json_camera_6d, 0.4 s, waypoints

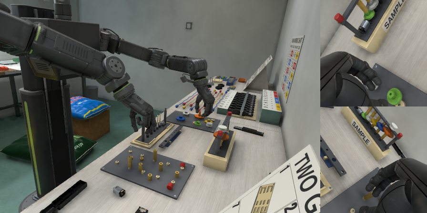R -56 71 647, -6 94 33, 99 10 -10, 22, tips 13 22 105, 20 57 106, 5 57 105, -9 34 56, -18 33 50. L 177 27 909, -19 86 47, -66 -47 59, 21, tips 13 -22 105, 20 -56 105, 5 -56 106, -8 -34 55, -18 -33 50. Base. Camera 377, 6 -94 -33
{"right": {"position": [-0.056, 0.071, 0.647], "rotation": [0.127, -0.322, 0.938, 0.990, 0.098, -0.100], "gripper": 0.022, "thumb": [0.013, 0.022, 0.105], "index": [0.020, 0.057, 0.106], "middle": [0.005, 0.057, 0.105], "ring": [-0.009, 0.034, 0.056], "little": [-0.018, 0.033, 0.050]}, "left": {"position": [0.177, 0.027, 0.909], "rotation": [-0.726, 0.197, -0.659, -0.659, -0.471, 0.586], "gripper": 0.021, "thumb": [0.013, -0.022, 0.105], "index": [0.020, -0.056, 0.105], "middle": [0.005, -0.056, 0.106], "ring": [-0.008, -0.034, 0.055], "little": [-0.018, -0.033, 0.050]}, "base": [0.000, 0.000, 0.000]}

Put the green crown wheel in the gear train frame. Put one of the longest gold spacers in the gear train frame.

{"right": {"position": [-0.085, 0.120, 0.585], "rotation": [0.100, -0.323, 0.941, 0.993, 0.086, -0.076], "gripper": 0.023, "thumb": [0.012, 0.021, 0.105], "index": [0.020, 0.057, 0.105], "middle": [0.005, 0.057, 0.105], "ring": [-0.009, 0.034, 0.056], "little": [-0.018, 0.033, 0.050]}, "left": {"position": [0.172, 0.053, 0.913], "rotation": [-0.710, 0.210, -0.672, -0.669, -0.499, 0.551], "gripper": 0.021, "thumb": [0.013, -0.022, 0.105], "index": [0.020, -0.056, 0.105], "middle": [0.005, -0.056, 0.106], "ring": [-0.008, -0.034, 0.055], "little": [-0.018, -0.033, 0.050]}, "base": [0.000, 0.000, 0.000]}
